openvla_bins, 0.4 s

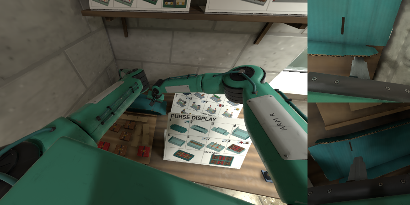R -10 7 781, -22 47 86, -96 -28 -9, 0. L -265 -93 941, -21 62 76, -97 -26 -5, 0. Base. Head 17 49. Camera 1531, 0 -66 -75

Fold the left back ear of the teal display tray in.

113 147 164 128 126 129 0 128 128 128 128 128 128 0 128 128 128 128 128
